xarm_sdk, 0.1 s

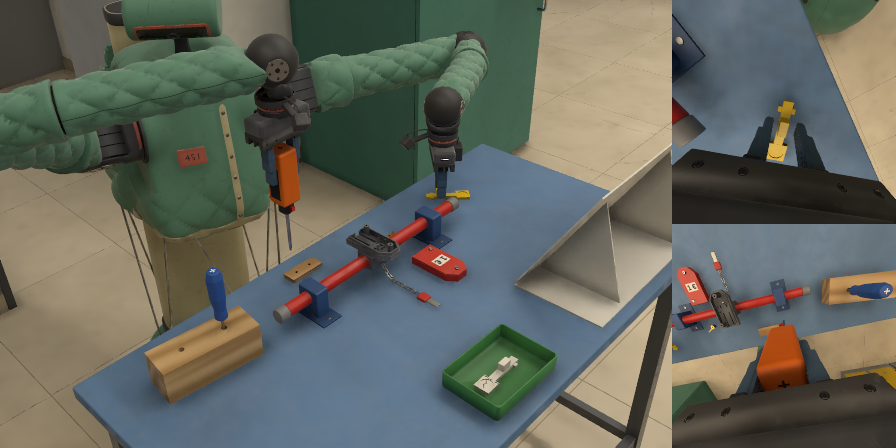R 609 2 290, -1 0 -100, 30 -95 -1, 42. L 441 459 26, 0 0 -100, -88 47 0, 30. Base. Camera 1709 -428 959, -75 36 -56, 46 89 -5
right.set_servo_cartesian([609.0, 1.9, 289.8, -179.6, 0.4, 17.4])
right.set_gripper_position(324)
left.set_servo_cartesian([440.6, 459.5, 25.9, 180.0, -0.1, -117.8])
left.set_gripper_position(232)
base.move(0.0, 0.0, 0.0)

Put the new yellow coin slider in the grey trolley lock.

right.set_servo_cartesian([608.9, 1.8, 290.7, -179.6, 0.3, 17.4])
right.set_gripper_position(246)
left.set_servo_cartesian([440.5, 459.4, 26.0, 180.0, 0.0, -117.8])
left.set_gripper_position(0)
